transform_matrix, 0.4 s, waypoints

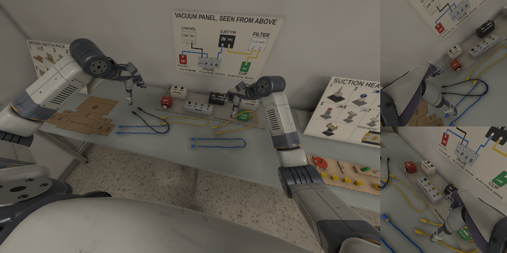R 629 -46 148, -14 25 -96, 88 47 -1, 72, tips 15 -12 123, 15 106 124, 6 43 74, -10 40 66, -22 39 60. L 517 351 244, 0 0 -100, -100 0 0, 96, tips 15 12 123, 21 -106 124, 4 -106 125, -13 -107 122, -28 -104 102. Base. Head 14 52. Camera 123 18 609, 59 15 -79, 24 -97 0
right matrix: -0.445 0.884 -0.143 0.629 0.847 0.467 0.255 -0.046 0.292 -0.008 -0.956 0.148; gripper: 0.072; thumb: 0.015 -0.012 0.123; index: 0.015 0.106 0.124; middle: 0.006 0.043 0.074; ring: -0.010 0.040 0.066; little: -0.022 0.039 0.060
left matrix: 0.000 -1.000 0.000 0.517 -1.000 0.000 0.000 0.351 0.000 0.000 -1.000 0.244; gripper: 0.096; thumb: 0.015 0.012 0.123; index: 0.021 -0.106 0.124; middle: 0.004 -0.106 0.125; ring: -0.013 -0.107 0.122; little: -0.028 -0.104 0.102
base: 0.000 0.000 0.000
head: 0.243 0.912

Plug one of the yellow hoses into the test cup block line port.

right matrix: -0.485 0.852 -0.195 0.622 0.791 0.523 0.319 -0.040 0.374 0.000 -0.927 0.150; index: 0.016 0.106 0.124
left matrix: 0.000 -1.000 0.001 0.517 -1.000 0.000 0.000 0.351 0.000 -0.001 -1.000 0.244
